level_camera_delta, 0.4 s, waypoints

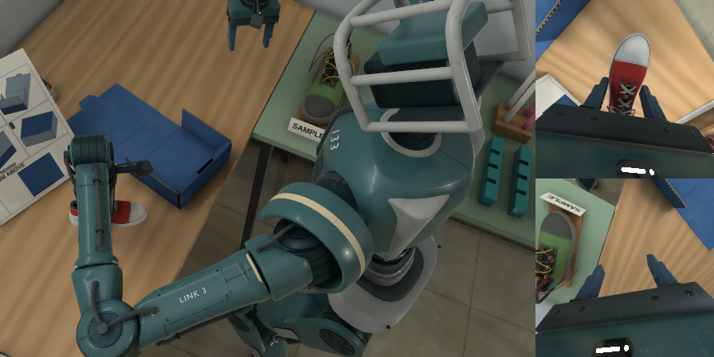R 66 817 922, 0 100 0, -96 0 -28, 75. L -205 922 495, -1 100 0, 11 0 -99, 55. Base. Camera 1838, 11 83 55, 99 -13 0

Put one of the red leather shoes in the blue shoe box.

R500500500 L564495590500447500494 B500500500
